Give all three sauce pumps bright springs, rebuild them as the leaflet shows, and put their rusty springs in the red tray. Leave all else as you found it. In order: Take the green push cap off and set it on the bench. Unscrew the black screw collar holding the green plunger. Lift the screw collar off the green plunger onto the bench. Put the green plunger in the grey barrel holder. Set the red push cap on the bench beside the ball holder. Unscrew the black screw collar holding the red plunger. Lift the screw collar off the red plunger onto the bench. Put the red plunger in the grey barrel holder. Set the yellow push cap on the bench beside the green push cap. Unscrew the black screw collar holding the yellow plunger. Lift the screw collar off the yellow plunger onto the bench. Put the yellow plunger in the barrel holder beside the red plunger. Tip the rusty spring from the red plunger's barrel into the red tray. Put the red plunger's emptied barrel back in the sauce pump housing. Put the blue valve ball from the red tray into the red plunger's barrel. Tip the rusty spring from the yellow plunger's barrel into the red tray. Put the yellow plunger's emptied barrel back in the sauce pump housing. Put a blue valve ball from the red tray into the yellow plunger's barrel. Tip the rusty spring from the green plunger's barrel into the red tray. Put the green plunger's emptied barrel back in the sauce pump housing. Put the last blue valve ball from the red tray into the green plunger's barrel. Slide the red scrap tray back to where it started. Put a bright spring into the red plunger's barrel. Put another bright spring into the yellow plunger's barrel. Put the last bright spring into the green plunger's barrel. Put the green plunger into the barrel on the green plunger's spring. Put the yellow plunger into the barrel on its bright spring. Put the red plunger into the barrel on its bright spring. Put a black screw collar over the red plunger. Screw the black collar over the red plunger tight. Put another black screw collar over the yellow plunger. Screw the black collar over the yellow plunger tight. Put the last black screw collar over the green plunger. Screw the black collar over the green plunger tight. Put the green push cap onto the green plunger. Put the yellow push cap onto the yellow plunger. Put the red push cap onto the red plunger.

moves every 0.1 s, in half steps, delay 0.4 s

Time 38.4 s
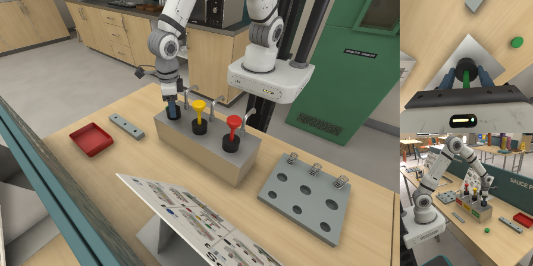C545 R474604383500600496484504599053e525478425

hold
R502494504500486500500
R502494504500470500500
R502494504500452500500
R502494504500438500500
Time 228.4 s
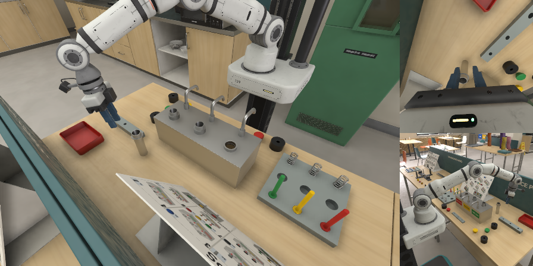C545 R424604368514599491494510599030e493517416

R450506511497470521500
R450512511495470522500
R453520508493470521500
R457528503488472521500
R462536501485472519500
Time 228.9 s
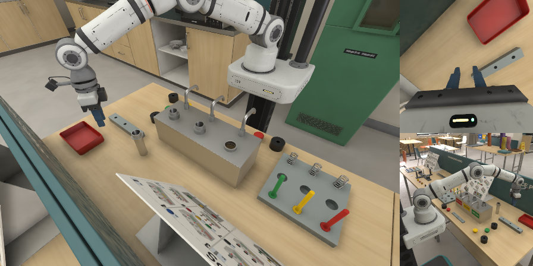C545 R409606371495599490462507592030e490519419

R466540499485472519500
R468540498485474519500
R470538499484474517500
R473536500486476516500
R479526502490484512500
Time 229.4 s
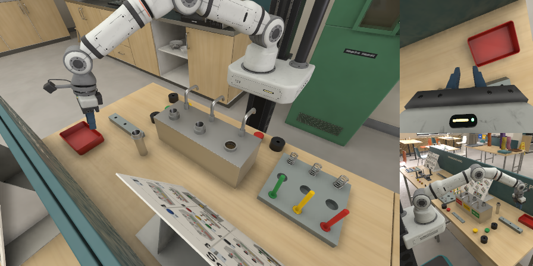C545 R398612372482596479439506579030e488521422

R487516500493490508500
R493506499496494504500
hold
hold
hold
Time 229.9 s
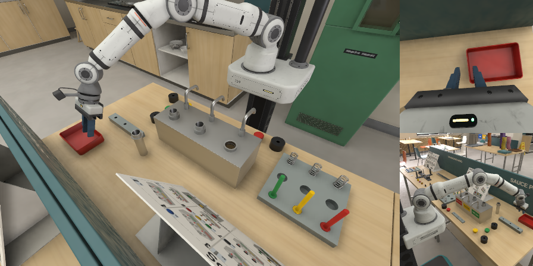C545 R390622372475589462423505563030e484527426

hold
R500510500
R500522500
R500530500
R500528500
R500528500
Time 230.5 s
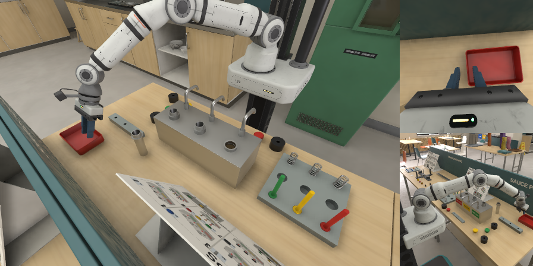C545 R389623371474588460421504561030e483528426

R498530501
R498528501
R500520500
R500510500
hold
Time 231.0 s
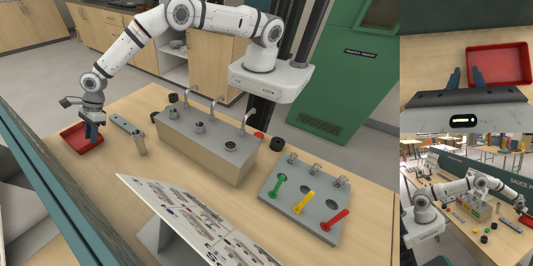C545 R389631371474588460421504561030e481534426

hold
R500498500500500500470
hold
hold
hold
hold
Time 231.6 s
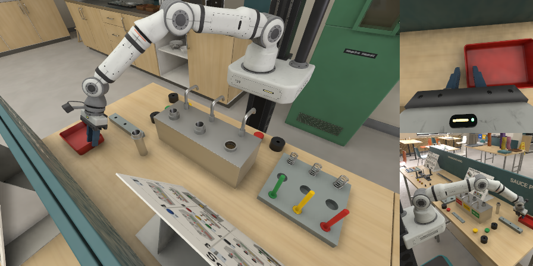C545 R389634371474588460421505561030e481536425

hold
hold
hold
hold
hold
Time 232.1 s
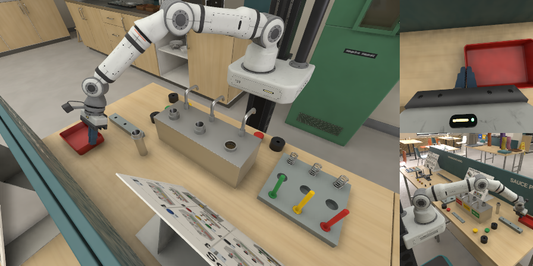C545 R389634371474588460421505561002e481536425

R509500500
R517500498
R521502497
R518502496
R518502496
R520502495500502500500
R519502493
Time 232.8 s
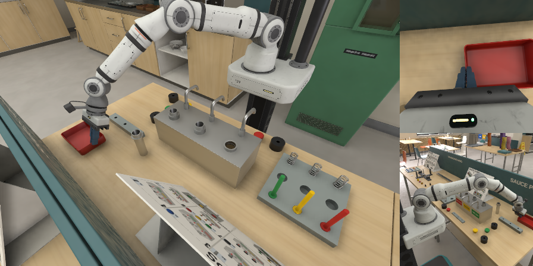C545 R392634371474588460421504561002e482534425

R517500494
R516502496
R516502496
R518502496
R516502496
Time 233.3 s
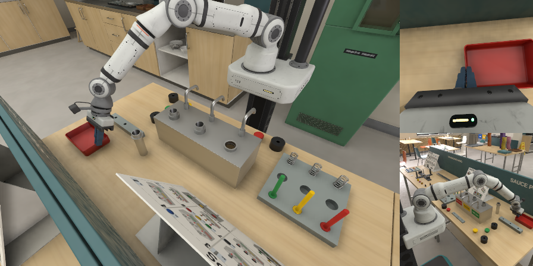C545 R396634370474588460421504562002e484529424

R510502497
hold
hold
R502502499500500500528
hold
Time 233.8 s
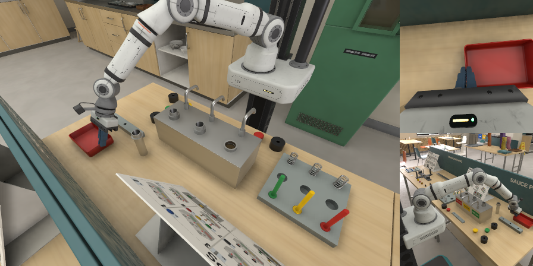C545 R400634369474588460421504562002e485527423

hold
hold
hold
hold
hold
hold
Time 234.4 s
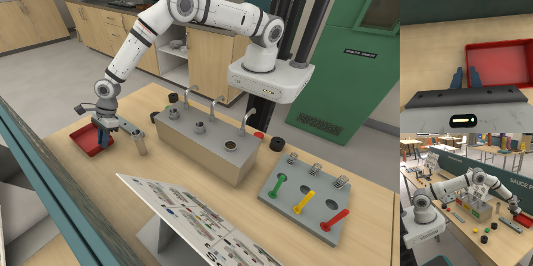C545 R401635369474588460421504562023e485526423

R502482504
R505462506
R509450509502502499500
R509450509501504497518
R510458506503508492500
R512468505505512488500
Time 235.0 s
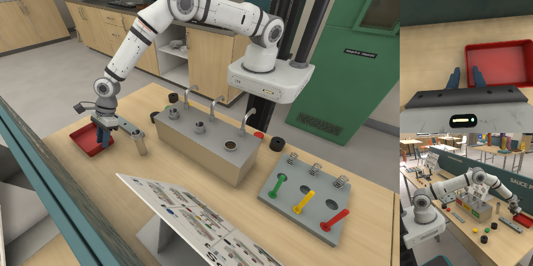C545 R401631369474588460421504562030e486523423

R514476502507518483500
R516484501509524478500
R516486501510526475500
R519486502513526476500
R519484502513526476500
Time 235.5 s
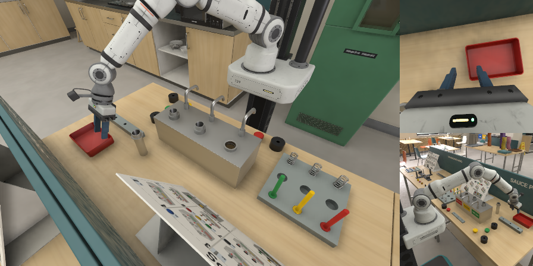C545 R404621371478591466428508569048e489516424

R521484501511526477500
R520486499511524477500
R520484499511524477500
R520484499510526475500
R520482499510526475500
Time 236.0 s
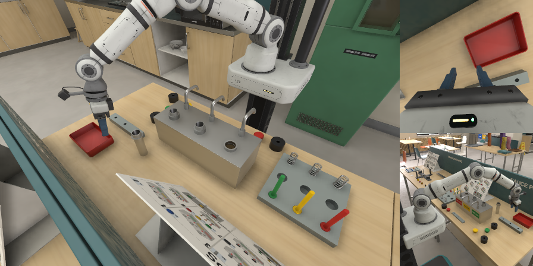C545 R408617371491597479448514584048e489518421

R521484498511526477500
R521484498511526477500
R521484498510524475500
R521484497508524476500
R521484497508526476500
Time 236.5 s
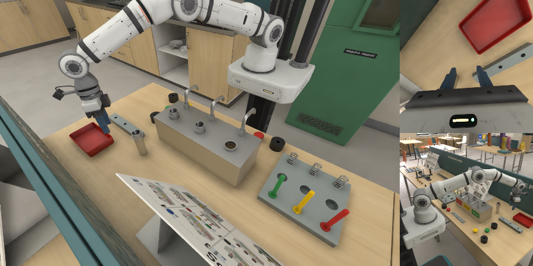C545 R415612371511599489476513596048e487527418

R522482496508526476500
R522486496505524475500
R523492497503520479500e487610502
R528498497497520477500
R533498495494520474500
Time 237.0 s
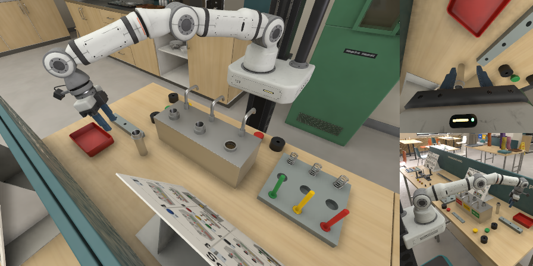C545 R420608370530595493502507600048e484542416

R532494493491522473500e492480511
R533502490490522471500e494464514
R530502489490522471500
R531500491491522473500
R531502491489522474500
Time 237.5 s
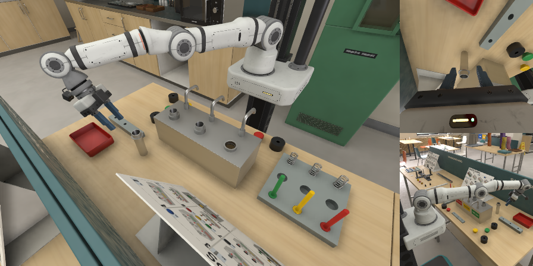C545 R427606369547587485521506598048e482555418

R530496489489522474500
R531498491490522471500
R529498490491522473500
R526498489490520476500
R522498491492518479500
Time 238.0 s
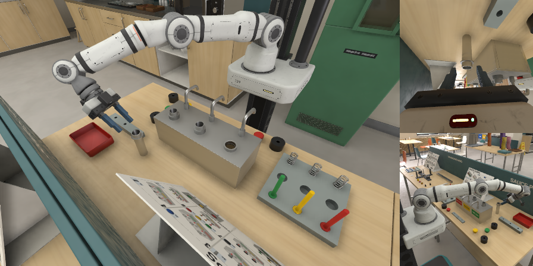C545 R436607366562570466542507590048e481546422

R517504494495514485500
R512510496495510489500
R509514496495506494500
R506520495496506496500
R505522493497506495500
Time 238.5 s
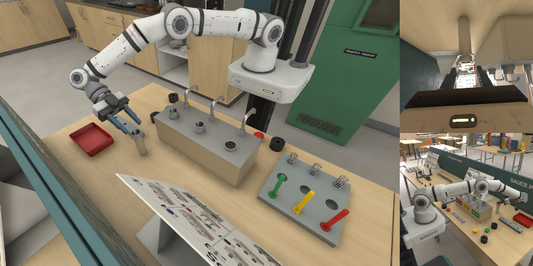C545 R443607363568551448560502580048e480539425

R504520494497504495500
R501512497
hold
hold
hold
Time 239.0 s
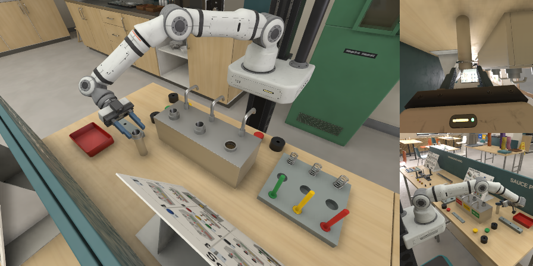C545 R445612362568545442564501576048e480542426

R504500498
R505498497500500500486
hold
hold
hold
hold
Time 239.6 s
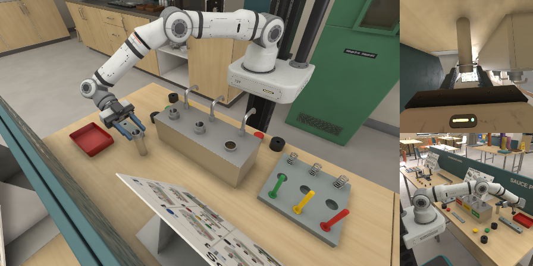C545 R445613362568545442564501576048e480542425

hold
hold
hold
R500502500
R500506500
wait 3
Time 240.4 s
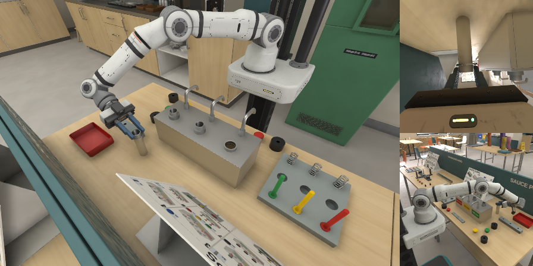C545 R446613361568545442564501576034e480542425

R501502502500500500466
hold
R500502500
hold
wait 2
R500486500
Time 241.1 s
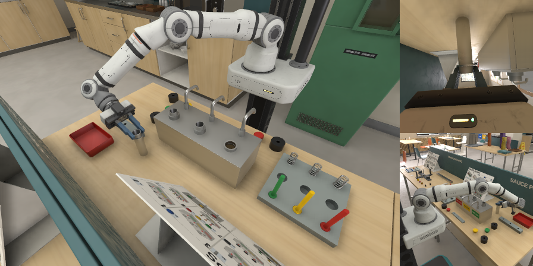C545 R446613362568545442564501576032e480542425

R502472499
R502458499
R501456502
R497456504
R497462504501500502500
R495468503503500505500
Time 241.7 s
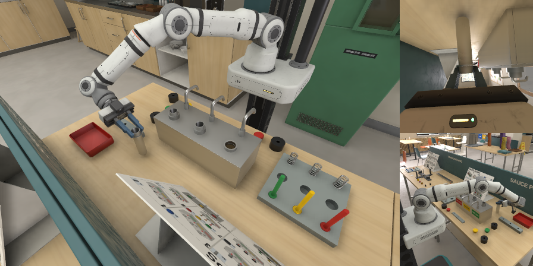C545 R446610361568545442564501576032e480540425

R491478504504498509500
R479488508507496514500
R471498510510496520500
R468502511512496523500
R468502511512496523500
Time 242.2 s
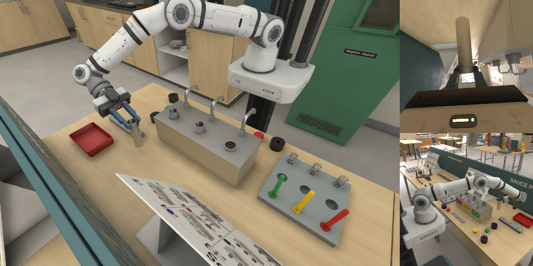C545 R445600362567548443564502577032e482532426

R468502511512496523500
R466504512512494523500
R468502511512494523500
R468504511512496523500
R468504511512496525500
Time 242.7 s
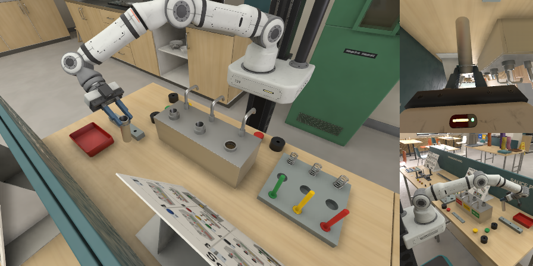C545 R437600365558566451560506579032e482531426

R465502511512496525500
R465500511513496522500
R465502511513494522500
R465500511512494525500
R465498511512496525500
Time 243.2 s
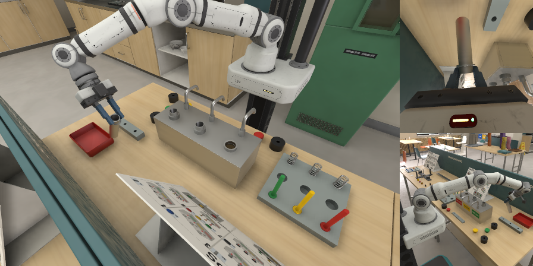C545 R426602368541583463554510583032e483530424

R463496511512496525500
R463500511512496523500
R465498511512494523500
R466496512512494525500
R464496513512496525500
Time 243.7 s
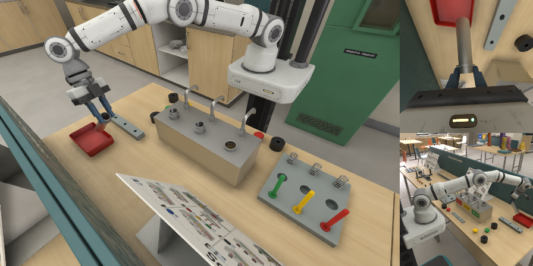C545 R417602371523594476548511587032e484529422

R464498513512496525500
R463496511512496525500
R463496511514496524500
R463496511514496524500
R465498511512494525500
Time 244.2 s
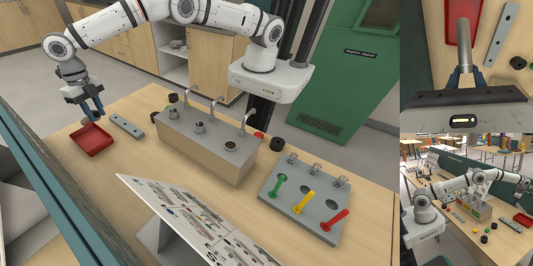C545 R407602374503599487542511590032e486527421

R465496511512494525500
R464496513512496523500
R464498513512496523500
R466496512512496523500
R475494508510496520500
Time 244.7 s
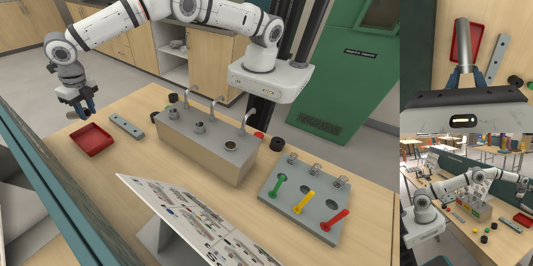C545 R397602377481598499536508593032e487525419

R483496506507498514500
R490498503504498507500
R498496501
R501496502501500502500
hold
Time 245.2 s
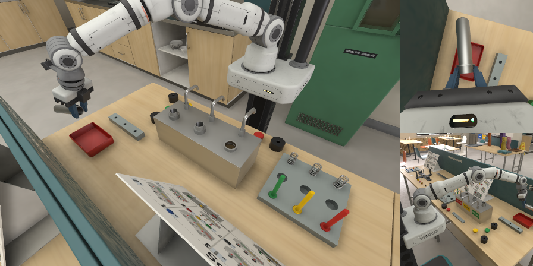C545 R389602380464593507531505595032e488525418

R500500500502500504500
R496512502
R493526504503500505500
R489538505502502508500
R490542503502502508500
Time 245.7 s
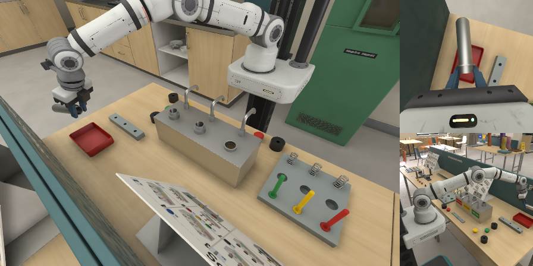C545 R388602380463593507531505595032e488525418

R489540505504500507500
R487540506504500507500
R487538506501502506500
R487540504501502506500
R485538505504500507500
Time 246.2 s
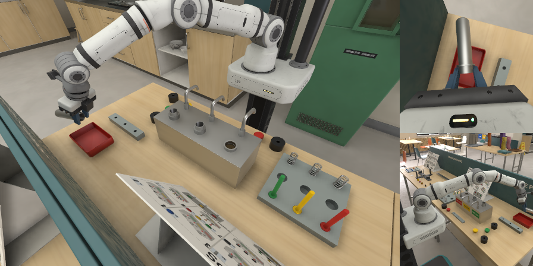C545 R386612381459591509531504595032e487531417

R487536504504500509500
R487528504504502512500
R488518504505500515500
R489512501506500517500
R491506500505500520500
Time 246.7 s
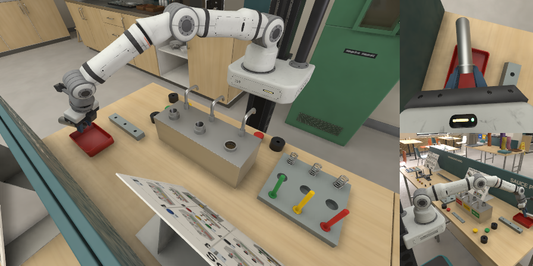C545 R382623383455588511532504595032e485538416

R490504503505500520500
R488502504507500519500
R488504504507500519500
R490506503507500519500
R492506502505500520500
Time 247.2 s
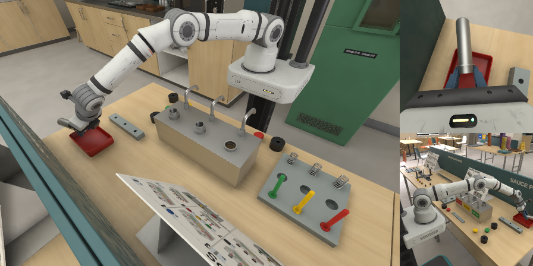C545 R379628383441579516532505595032e486542414

R492506502505500520500
R493504504505500515500
R495500503505500511500
R497498504504500507500
hold
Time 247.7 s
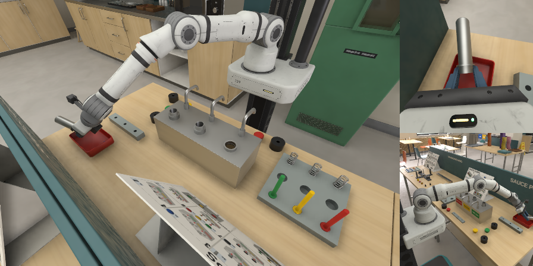C545 R376630384429567520531504595032e486544412

hold
R500496500
hold
hold
hold
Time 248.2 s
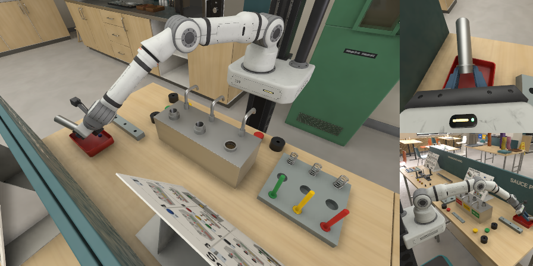C545 R375630384426564521531504595032e486546411

hold
hold
hold
hold
hold
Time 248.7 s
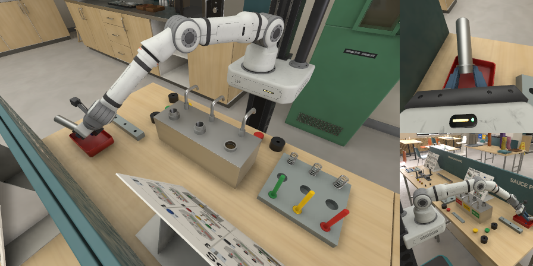C545 R375630384426564521531504595032e486546411

hold
hold
hold
hold
hold
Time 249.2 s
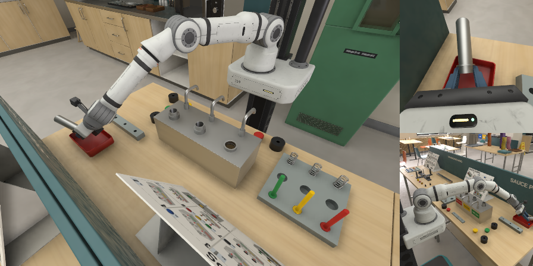C545 R375630384426564521531504595032e486546411

hold
hold
R500496500501500506500
R500498500503500510500
R500498500504500512500
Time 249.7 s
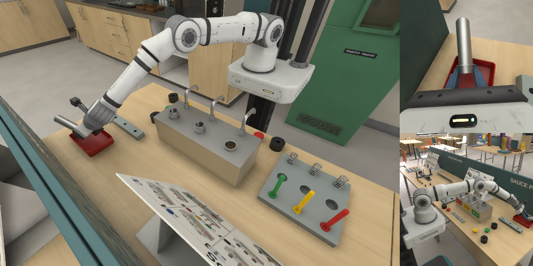C545 R375630384426564521531504595032e486546411

R498500501504500512500
R498500501504500512500
R498500501505500511500
R497498499504500512500
R497498499504500512500
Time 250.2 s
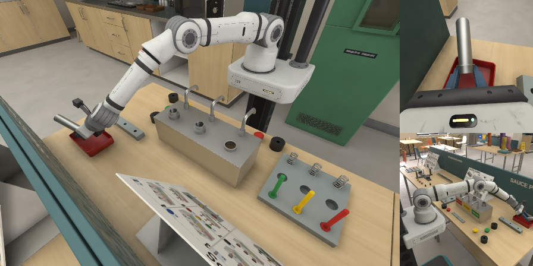C545 R375630384422559522530504595032e487546411

R499498498504500512500
R500498500503500510500
hold
hold
hold
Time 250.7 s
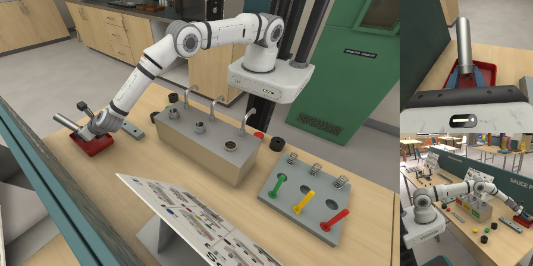C545 R374631384417550524530504595032e487549410

hold
R495492503
R488488504
R487488504
R489488505
R491484504499500498500
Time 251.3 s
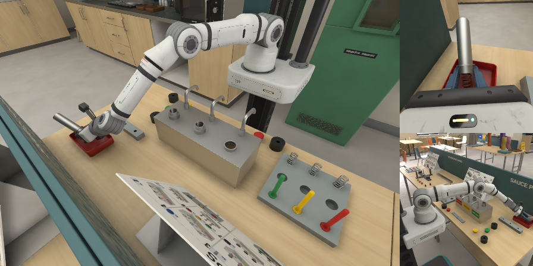C545 R374631384416548525530504595032e487550409

R495480503497500495500
R500474500496500488500
R503472501496500484500
R503470501495500485500
R503478501495500489500
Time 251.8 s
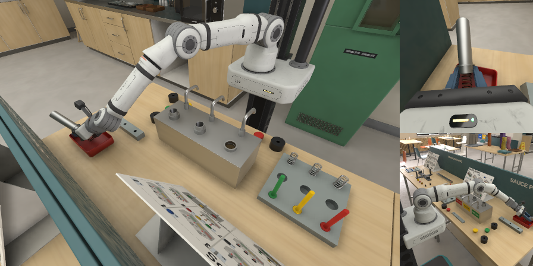C545 R371628385416549524530504595032e486550410

R502486499
R502494499
hold
hold
hold
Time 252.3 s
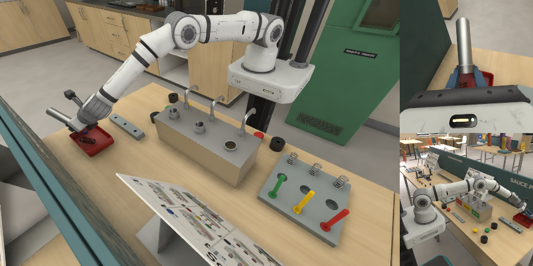C545 R371622385423560522530504595032e486543412

R510490497499500494500
R520482495496500487500
R532472493493500481500
R541470493493500477500
R542466490491500473500
R544466489490500471500
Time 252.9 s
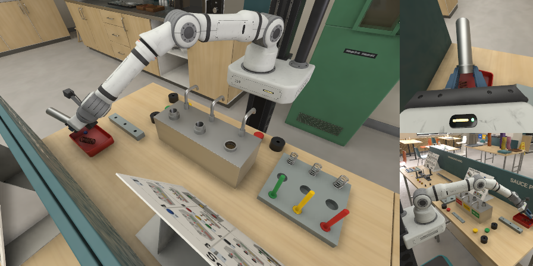C545 R372621385425562522530504595032e486541413

R544464489490498471500
R544462489491498473500
R543462492493500472500
R545464491492500470500
R550466489490498471500
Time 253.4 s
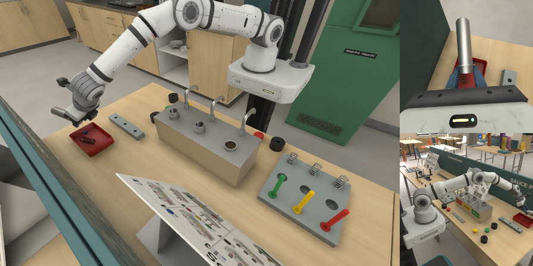C545 R383613382443581515531504595032e489526415

R556466486491498473500
R563466482491500473500
R572470478492498470500
R579472474492498470500
R583472470493498472500
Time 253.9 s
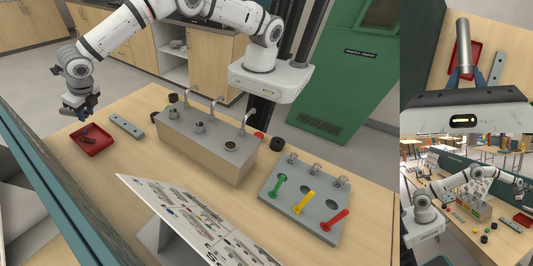C545 R394605379465593507531504595032e491520417

R587472468493498472500
R586472466492498470500
R587472468492498470500
R586472471492496470500
R585470469492496470500
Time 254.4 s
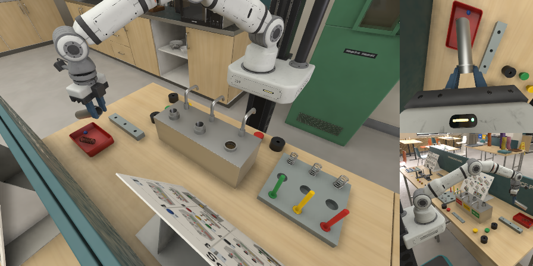C545 R414597373491600499531504595032e495512417

R582470468495498471500
R582472466495498471500
R583472466492498470500
R585468469492498470500
R587466473493496472500
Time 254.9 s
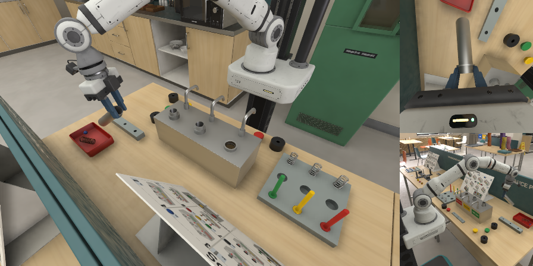C545 R439589363521597491528503596032e501505416

R590470475493496472500
R593476476493498472500
R596476477496498473500
R599474480496496473500
R601476483497496475500
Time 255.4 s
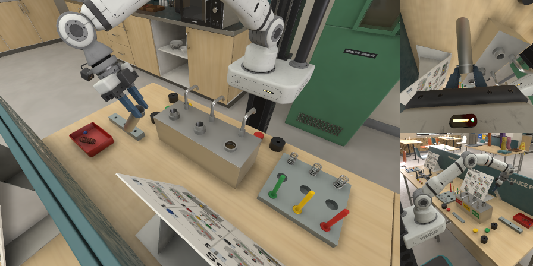C545 R462582354546588485526502596032e506500414

R600478486495496476500
R602478485495496476500
R601480483497496475500
R599482484497496477500
R597482488497496477500
